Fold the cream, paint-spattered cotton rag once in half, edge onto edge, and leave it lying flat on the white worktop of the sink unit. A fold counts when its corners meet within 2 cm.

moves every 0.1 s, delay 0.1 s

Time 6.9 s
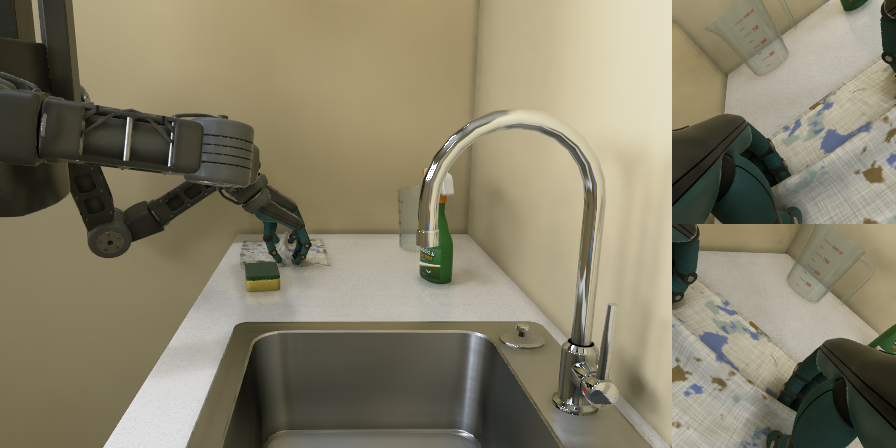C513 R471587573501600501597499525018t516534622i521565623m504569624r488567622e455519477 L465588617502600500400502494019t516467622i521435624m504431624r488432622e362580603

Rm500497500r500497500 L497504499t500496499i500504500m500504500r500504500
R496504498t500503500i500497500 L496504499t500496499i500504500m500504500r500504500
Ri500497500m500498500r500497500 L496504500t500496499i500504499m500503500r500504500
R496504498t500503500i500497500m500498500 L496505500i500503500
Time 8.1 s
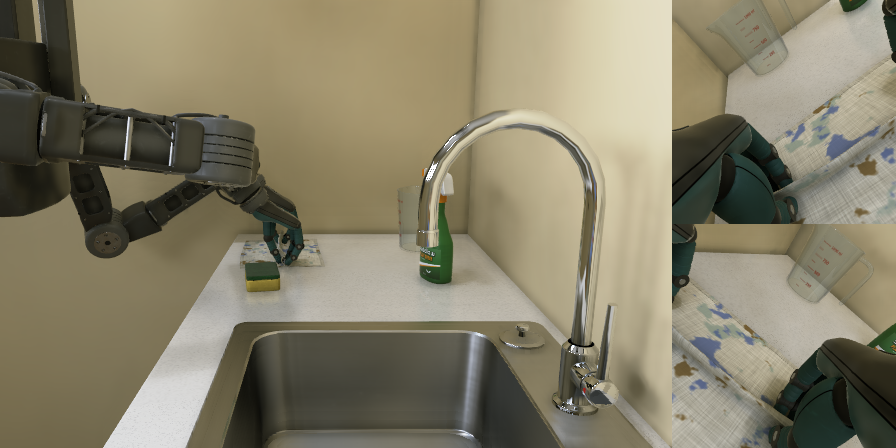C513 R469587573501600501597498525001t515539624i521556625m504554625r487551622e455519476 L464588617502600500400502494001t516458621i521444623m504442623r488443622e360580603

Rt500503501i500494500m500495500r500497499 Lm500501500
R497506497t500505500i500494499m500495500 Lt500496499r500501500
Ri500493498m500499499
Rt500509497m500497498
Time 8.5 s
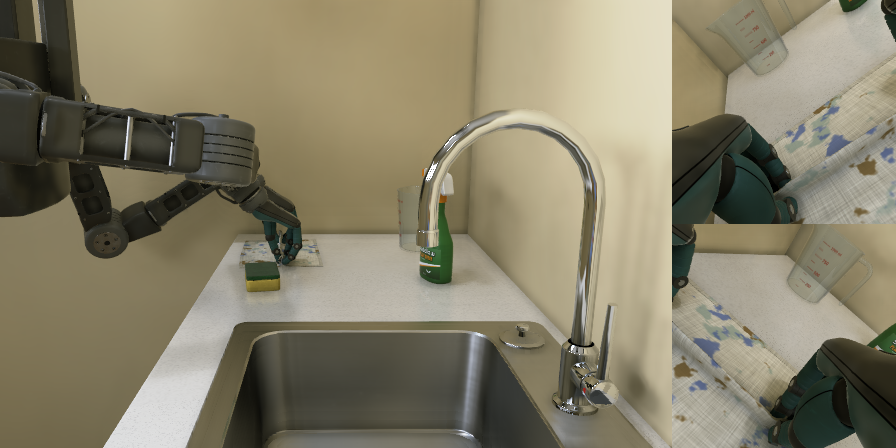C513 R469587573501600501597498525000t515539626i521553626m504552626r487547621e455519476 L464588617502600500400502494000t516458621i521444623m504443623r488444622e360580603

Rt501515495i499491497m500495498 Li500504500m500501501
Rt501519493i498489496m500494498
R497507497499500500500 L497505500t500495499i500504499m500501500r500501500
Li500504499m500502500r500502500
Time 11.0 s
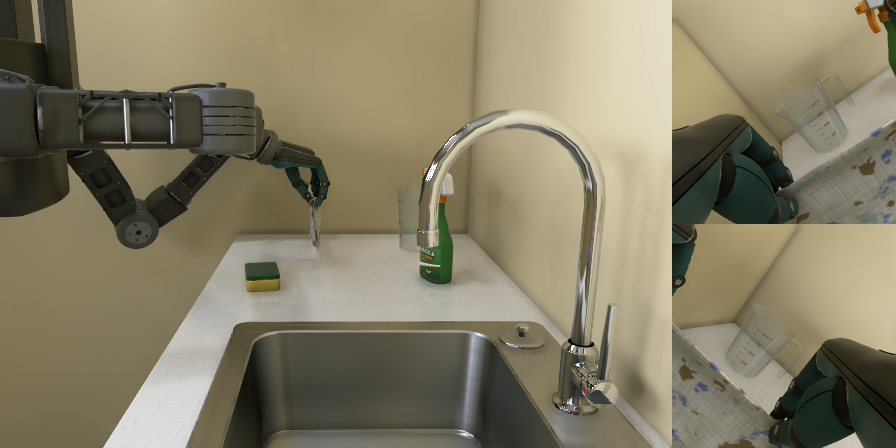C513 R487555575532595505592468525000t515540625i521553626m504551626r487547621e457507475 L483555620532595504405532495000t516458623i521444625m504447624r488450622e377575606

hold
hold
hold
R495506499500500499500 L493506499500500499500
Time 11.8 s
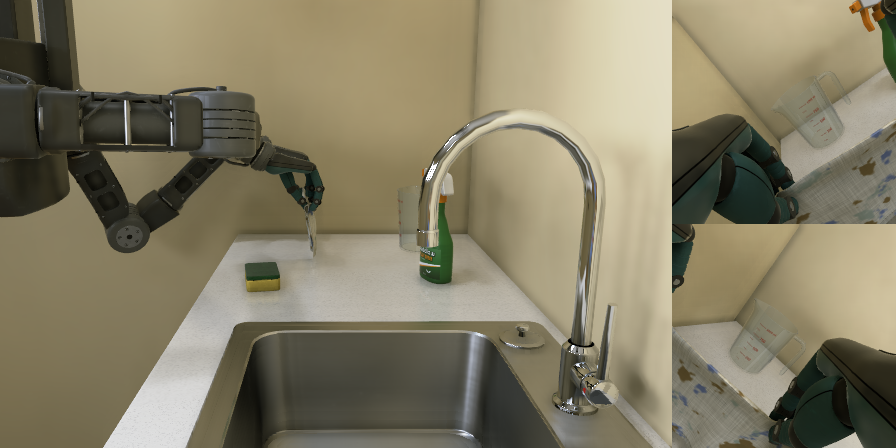C513 R483558574533594505591467525000t515540625i521553626m504551626r487547621e456509475 L478559619534594504406534495000t516458623i521444625m504447624r488450622e370578604

R468515495e498515501 L467515495
R467514495e497510505 L467515496500500499500
R467515495e496511506 L468515496
R468518496e495516505 L469518496
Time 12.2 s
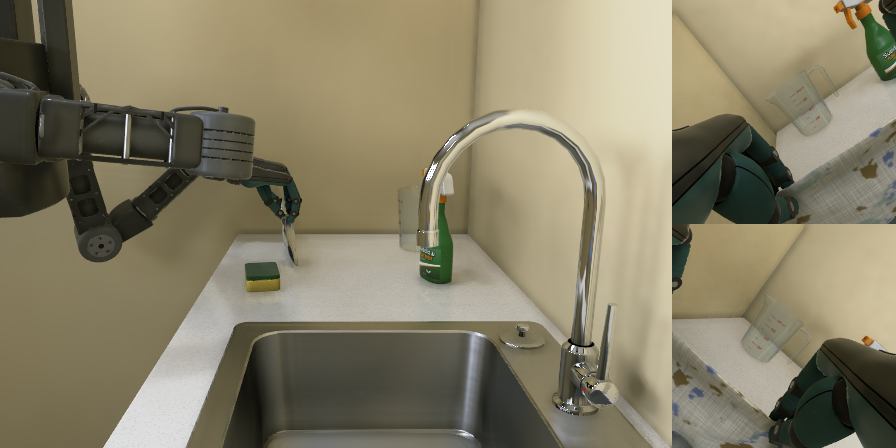C513 R471564573535594506590465524000t515540625i521553626m504551626r487547621e456516476 L465565617536593504407536495000t516458623i521444625m504447624r488450622e355582599

R471521496e493526504 L471521496
R472524496499500500500e492527504 L472524496
R473526496e492522505 L474525496
R475526496e493516505 L475526496
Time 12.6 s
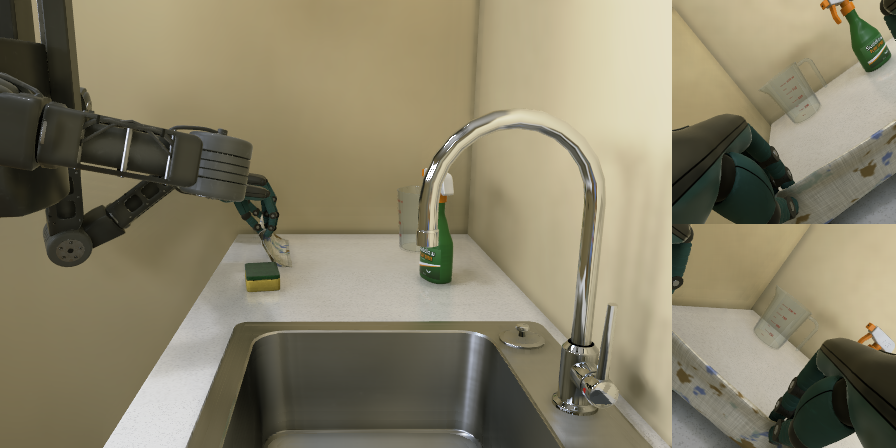C513 R457573571535594505590465525000t515540625i521553626m504551625r487547621e452527478 L452575615536593505407536495000t516458623i521444625m504447624r488450622e335582590

R477526496e493514506 L477526497e459488493
R482521497e495509506 L481521498e465487499
R487514499e497504505 L487515499e477491499
R495507499 Le491497496
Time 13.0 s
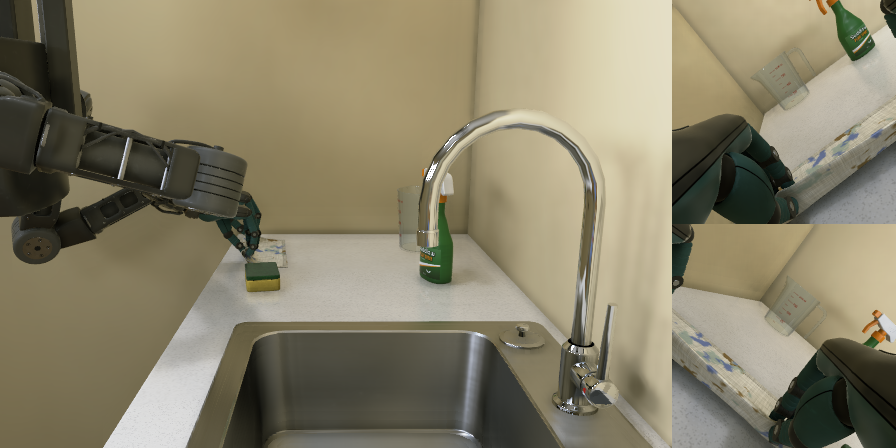C513 R449583570535594505590465525000t515540625i521553626m504551625r487547621e450531480 L443584614536593505407536495000t516458623i521444625m504447624r488450622e323578587

L499503499
L500500500
hold
hold
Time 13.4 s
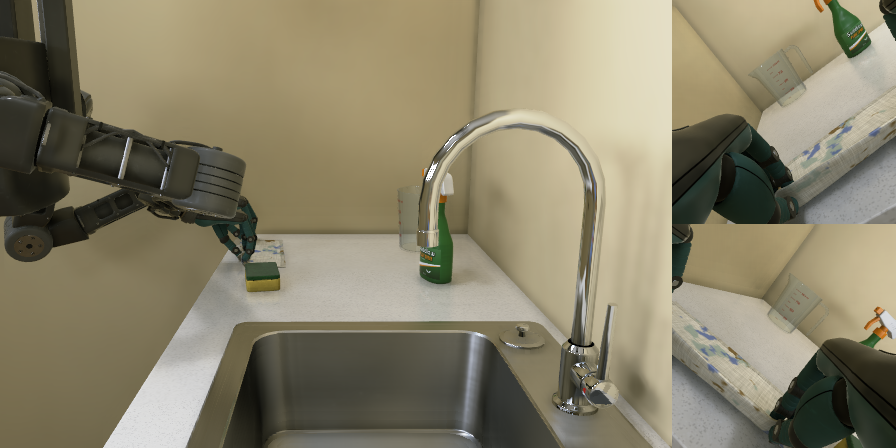C513 R448584569535594505590465525000t515540625i521553626m504551625r487547621e450531481 L442585614536593504407536495000t516458623i521444625m504447624r488450622e322577587

hold
Rt502515494i500490496m500497498r500502501 Lt500493497i499507497m499500500r500499500
Rt501504497i500500498m500505499r499510501 Lt499502500i499500499m500494501r499492500
Rt500491499i500511500m500513500r500514501 Lt499512501i500492500m500488501r500486501
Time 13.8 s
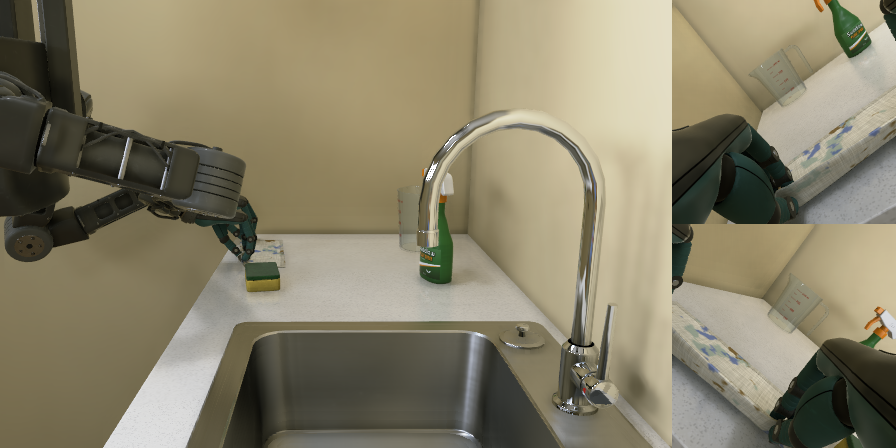C513 R448584569535594505590465525000t515540625i521553626m504551625r487547621e450531481 L442585614536593504407536495000t516458623i521444625m504447624r488450622e322577587

Rt500486500i499514500m500515501r500516500 Lt499516502i500489500m500487501r500489500
Rt500486501i500513500m500511501r501509499 Lr500490500
Rt500493500i500506499m500505500r500507499
hold
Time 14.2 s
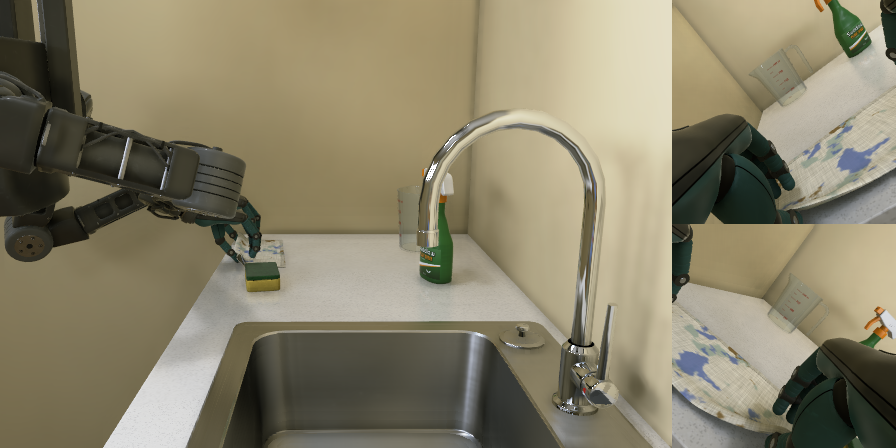C513 R448584569535594505590465525022t515528624i521566626m504566626r487564622e450531481 L442585614536593505407536495023t515472624i521434625m504434625r487436622e322577587

hold
R499498500t500489500i500510500m500510500r500511500 L499498500t500511500i500489500m500489500r500489500
R497494500500500502500m500511500r500511500e500502499 L498493500500500502500
R495486500500500504500i500508500e501501497 L497486499499500504500
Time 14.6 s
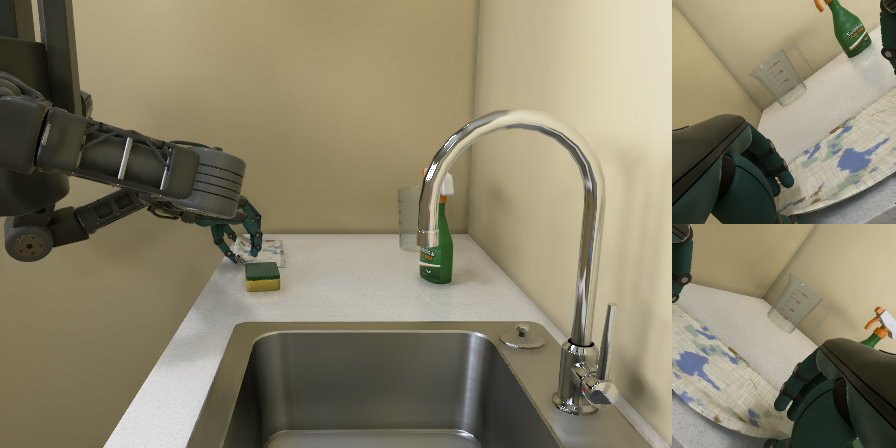C513 R448583569535594505590465525037t515521624i521573625m504573626r487574621e450531480 L442584614536593505407536495038t515479625i521427625m504427625r487426622e322577588

R494478500500500506500e503498496 L496477499499500506500
R495468499500500508500e505492495 L496468498499500508500
R496461496499500510500e508485494 L496460496499500510500
R499459494498500510500e510475494 L498459495498500510500
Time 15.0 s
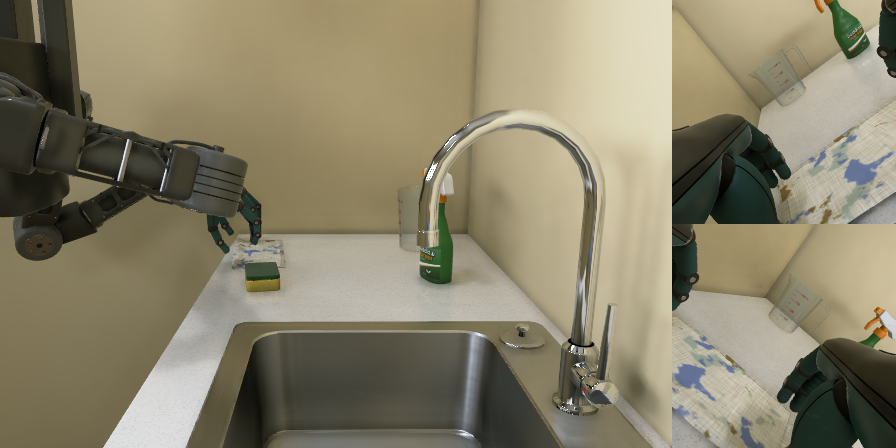C513 R445574569526597505593474525047t515516624i521578625m504578625r487579621e452528478 L440575613527596503404527495048t515485625i521422625m504422625r487421622e329578597

R500464494498500508500e510470495 L500470496498500508500
R500475495499500506500e507474497
R499488497e504487497
L499501499
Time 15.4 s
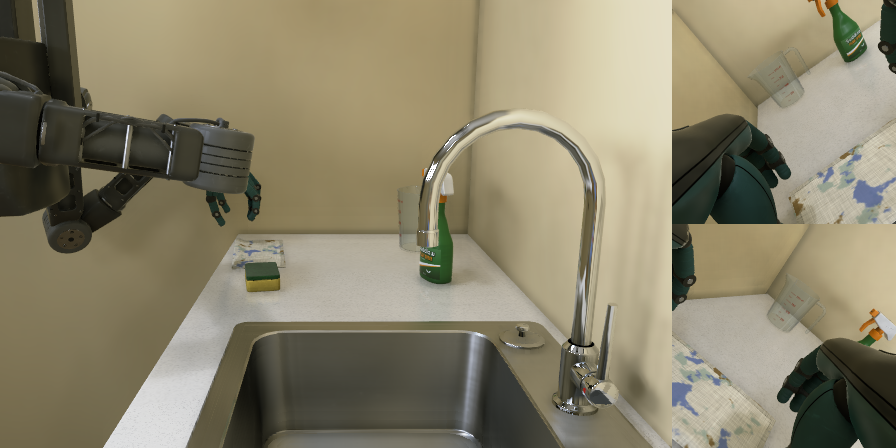C513 R445562567516599504595483525048t515516624i521578625m504578625r487579621e454520477 L440564612519598502402519494048t515485625i521422625m504422625r487421622e337577604

hold
hold
hold
hold
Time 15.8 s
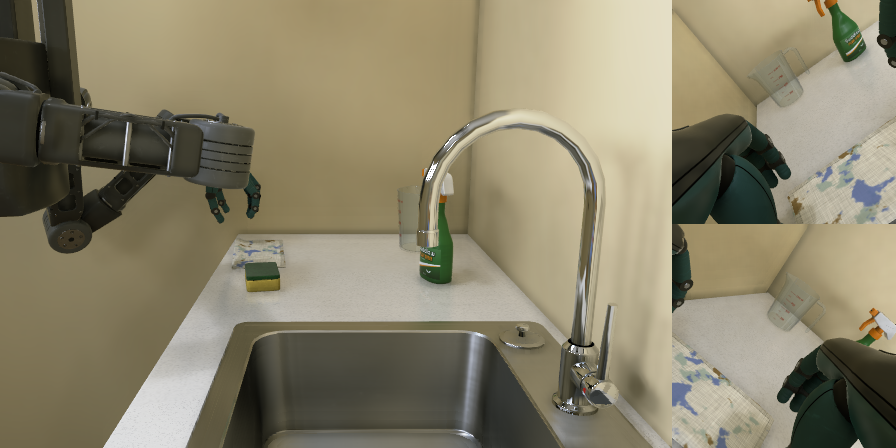C513 R444561567515599503596484525048t515516624i521578625m504578625r487579621e455519477 L440565612519598502402519494048t515485625i521422625m504422625r487421622e337577604

hold
hold
hold
hold
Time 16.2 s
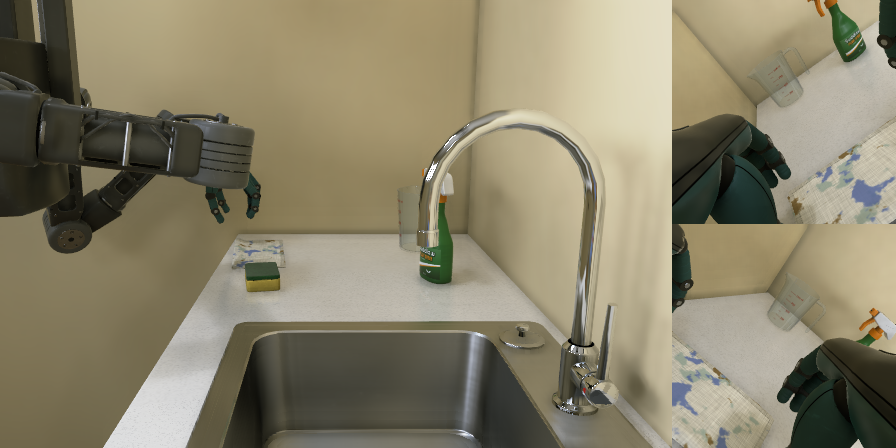C513 R444561567515599503596484525048t515516624i521578625m504578625r487579621e455519477 L440565612519598502402519494048t515485625i521422625m504422625r487421622e337577604

hold
hold
hold
hold
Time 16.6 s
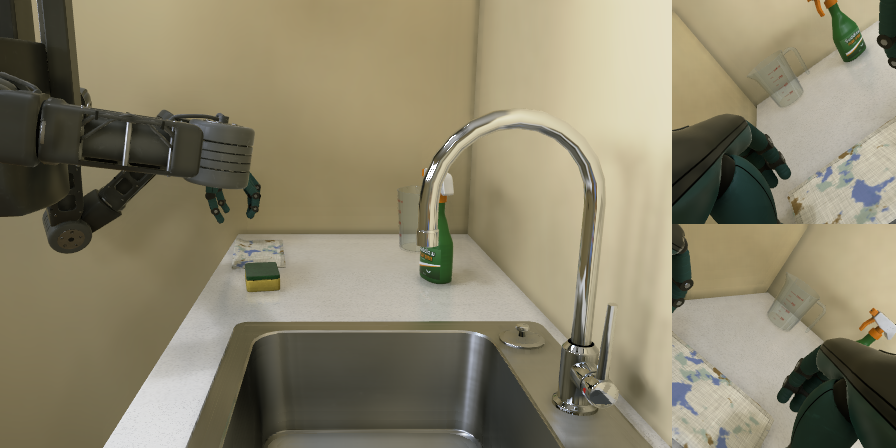C513 R444561567515599503596484525048t515516624i521578625m504578625r487579621e455519477 L440565612519598501402519494048t515485625i521422625m504422625r487421622e337577604

done
